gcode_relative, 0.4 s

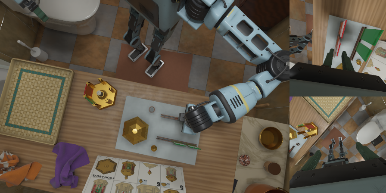R 414 -123 429, 0 0 -100, 0 -100 0, 110. L 308 512 156, 0 0 -100, 85 52 0, 26. Base. Camera 431 386 1028, -9 -8 -99, -68 73 0

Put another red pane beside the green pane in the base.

T2 G91 G1 X-0.8 Y0.9 Z-35.1 A-0.3 B0.4 C0.5 S26.2
